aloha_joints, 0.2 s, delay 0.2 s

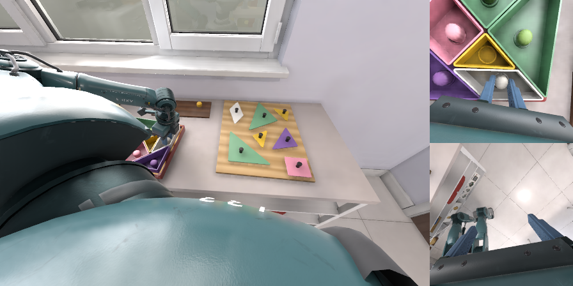R joints 47 92 -17 125 -71 113 -142, 287 -385 309, 0 0 -100, 0 -100 0, 110. L joints 73 92 -101 116 -112 74 -42, 291 479 36, -7 22 -97, 95 31 0, 27. Torso joints 342. Base. Head 40 50. Camera 88 49 526, 49 41 -77, 64 -77 0
[1.274, 1.605, -1.766, 2.029, -1.961, 1.295, -0.728, 0.24, 0.824, 1.598, -0.305, 2.183, -1.238, 1.976, -2.475, 1.00, 0.342, 0.000, 0.000, 0.000, 0.697, 0.872]

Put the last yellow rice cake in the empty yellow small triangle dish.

[1.274, 1.609, -1.764, 2.036, -1.962, 1.298, -0.726, 0.30, 0.824, 1.600, -0.305, 2.183, -1.237, 1.976, -2.476, 1.00, 0.342, 0.000, 0.000, 0.000, 0.697, 0.872]
